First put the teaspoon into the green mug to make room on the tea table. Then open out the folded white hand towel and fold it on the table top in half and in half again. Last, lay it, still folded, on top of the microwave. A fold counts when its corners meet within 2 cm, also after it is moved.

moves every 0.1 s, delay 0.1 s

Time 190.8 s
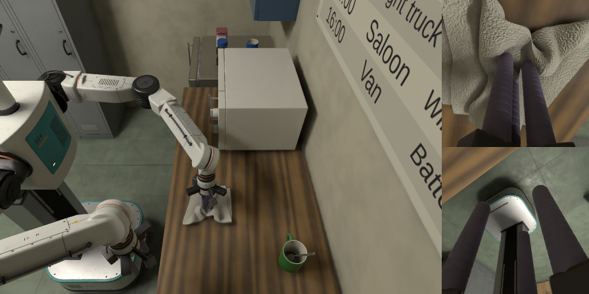C549 R438711320500600500527500404058e353627275 L488743380500598480413491452029e427671470

L500507498500500501515
L499506497
L498507497500500500516
L498506497
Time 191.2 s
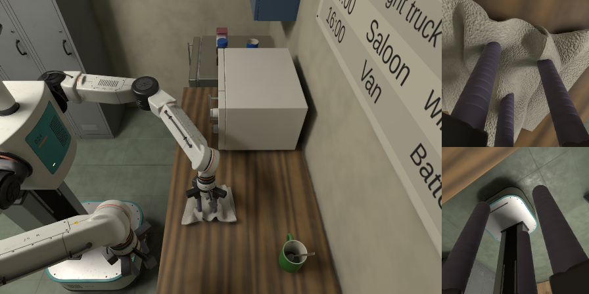C549 R439711319500600500527500404058e353627275 L489742379500598481413491451056e427671468

L498506498500500501515
L498506497
L498506497499500500514
L498506496
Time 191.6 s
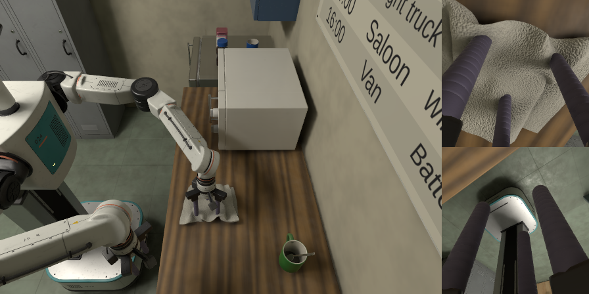C549 R439711319500600500527500404058e353627275 L489742378500598481413491451081e427670466

L499506497499500500513
L498506496
L499506498
L499506498
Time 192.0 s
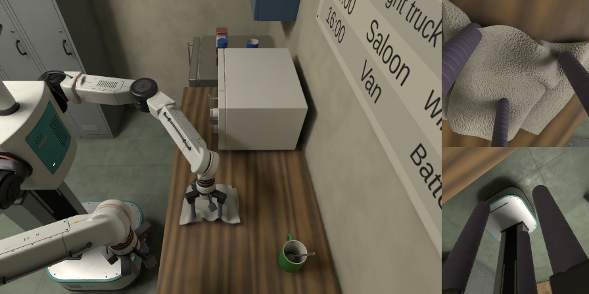C549 R439711319500600500527500404058e353627275 L488742376501598482413492451098e427670464

L499504498
L499493499499498501500e500501498
L499482500500494501500e499494500
R499498501 L499474504500490501500
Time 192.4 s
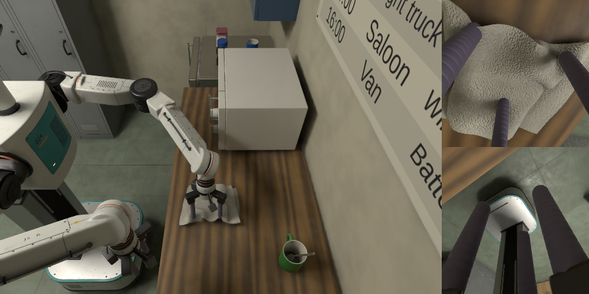C549 R439711319500600500527500404058e353627275 L488740376500598482415491449100e427669464

L499471510501487501497
L499481516502485501500
L500491517503484501495
L501497518503484502500e499494505
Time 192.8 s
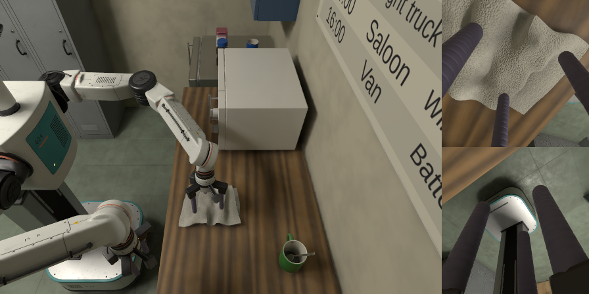C549 R439711320500600500527500404058e353627275 L489731380502599485428491432095e427661468

L500498519503484502500e500497506
L499498519503483501500e501497506
L499498519503484501495e500494505
L500499520503484502500
